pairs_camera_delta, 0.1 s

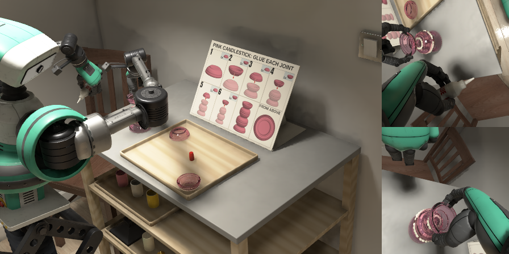R -207 -115 1945, 9 86 50, -21 -47 86, 68, tips 15 6 124, 24 88 125, 6 90 125, -10 43 56, -22 42 51. L -392 -142 1979, -26 42 87, -85 -52 0, 26, tips 15 -24 125, 23 -65 125, 7 -64 125, -10 -43 56, -22 -42 51. Base. Camera 1821, -9 -86 -50

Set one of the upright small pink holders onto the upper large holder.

R: position x=+1 y=+7 z=+3 rotation rx=+0.2 ry=+0.3 rz=-0.6 grip=-15 thumb thumb_x=+1 thumb_y=+19 thumb_z=-1 index index_x=-1 index_y=-10 index_z=+0 middle middle_x=+0 middle_y=-9 middle_z=-1 ring ring_x=+0 ring_y=+0 ring_z=+0 little little_x=+0 little_y=+0 little_z=+0 | L: position x=+0 y=+0 z=+0 grip=-15 thumb thumb_x=+2 thumb_y=-19 thumb_z=-4 index index_x=-2 index_y=+11 index_z=-4 middle middle_x=-1 middle_y=+9 middle_z=-3 ring ring_x=+0 ring_y=+0 ring_z=+0 little little_x=+0 little_y=+0 little_z=+0 | base forward=+0 left=+0 turn_left=+0.0
